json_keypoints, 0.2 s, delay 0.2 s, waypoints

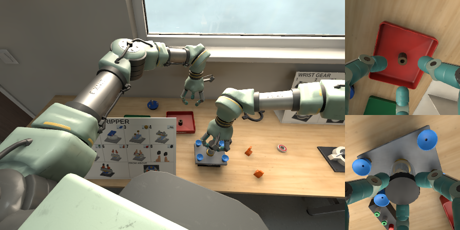R 438 -32 994, -4 0 -100, 56 83 -2, 37, tips 0 -26 146, 23 12 146, -24 14 146. L 629 122 1030, 0 0 -100, -35 -94 0, 44, tips 0 30 147, 26 -15 147, -26 -15 147. Base. Head 21 49. Camera 102 27 1522, 61 24 -75, 36 -93 0
{"right": {"points": [442.4, -31.4, 1114.3, 421.9, -55.4, 995.0, 453.8, -7.9, 993.7], "thumb": [0.0, -26.3, 146.0], "index": [22.8, 12.3, 146.0], "middle": [-23.8, 14.0, 145.9]}, "left": {"points": [628.4, 122.5, 1150.0, 617.4, 92.4, 1030.0, 639.7, 152.5, 1030.0], "thumb": [0.0, 30.2, 146.7], "index": [26.0, -15.0, 146.7], "middle": [-25.9, -14.9, 146.6]}, "base": [0.0, 0.0, 0.000], "head": [0.369, 0.849]}

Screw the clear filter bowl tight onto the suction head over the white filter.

{"right": {"points": [442.9, -31.6, 1104.3, 428.4, -50.1, 984.7, 449.3, -13.3, 984.0], "thumb": [-1.0, -2.6, 134.2], "index": [-0.4, -2.9, 132.9], "middle": [4.0, -4.3, 129.9]}, "left": {"points": [628.4, 123.9, 1150.9, 617.3, 93.0, 1031.0, 639.7, 153.9, 1030.8], "thumb": [0.0, 30.6, 146.6], "index": [26.8, -15.8, 146.7], "middle": [-25.9, -15.0, 146.6]}}
